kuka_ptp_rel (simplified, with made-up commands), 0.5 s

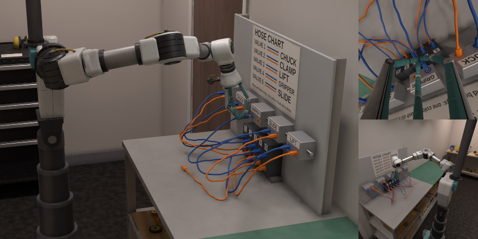R joints 105 23 -115 83 92 -66 32, 740 -98 220, 27 -1 -96, 85 47 23, 3, tips 0 -5 199, 11 5 197, -5 3 198. Torso joints 456. Base. Camera -143 -2156 1025, 27 90 -34, 96 -29 1

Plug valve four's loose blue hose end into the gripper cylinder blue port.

PTP_REL {A1 -0.83, A2 -0.60, A3 0.12, A4 -1.81, A5 0.01, A6 0.22, A7 -1.04}
GRIP(0.0)
